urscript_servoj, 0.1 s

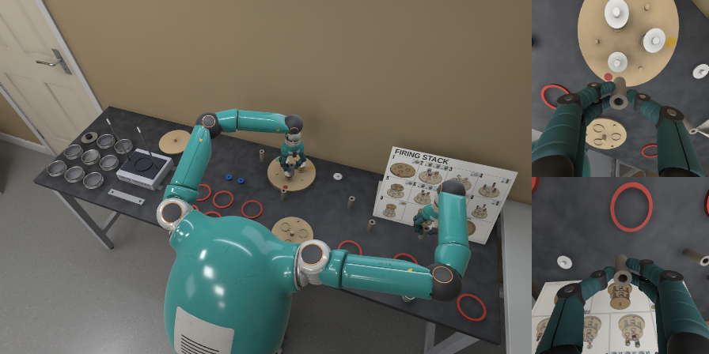R joints 123 117 -94 96 104 -89 -87, 416 -557 132, 0 -1 -100, -2 100 -1, 14, tips 0 -15 145, 12 16 147, -12 15 147. L joints 142 38 -99 80 -63 80 7, 535 -16 138, 0 0 -100, 50 -87 0, 14, tips 0 16 145, 12 -15 146, -12 -15 147. Torso joints 341. Base. Camera -323 -292 1200, 57 26 -78, 37 -93 -5
servoj([2.1480, 2.0502, -1.6378, 1.6687, 1.8139, -1.5526, -1.5197]) # right
rq_move(227) # right
set_thumb([0.000, -0.015, 0.145]) # right
set_index([0.012, 0.016, 0.147]) # right
set_middle([-0.012, 0.015, 0.147]) # right
servoj([2.4740, 0.6636, -1.7220, 1.4003, -1.1013, 1.3888, 0.1151]) # left
rq_move(227) # left
set_thumb([0.000, 0.016, 0.145]) # left
set_index([0.012, -0.015, 0.146]) # left
set_middle([-0.012, -0.015, 0.147]) # left
set_torso([0.341])
set_base([0.000, 0.000, 0.0000])

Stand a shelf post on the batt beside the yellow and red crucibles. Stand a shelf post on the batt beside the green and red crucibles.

servoj([2.1419, 1.9778, -1.5985, 1.7508, 1.8253, -1.5521, -1.5193]) # right
rq_move(255) # right
set_thumb([0.000, -0.010, 0.144]) # right
set_index([0.012, 0.012, 0.146]) # right
set_middle([-0.012, 0.010, 0.145]) # right
servoj([2.4418, 0.7574, -1.7314, 1.4186, -1.1282, 1.3967, 0.0391]) # left
rq_move(255) # left
set_thumb([0.000, 0.012, 0.144]) # left
set_index([0.012, -0.012, 0.145]) # left
set_middle([-0.012, -0.009, 0.145]) # left
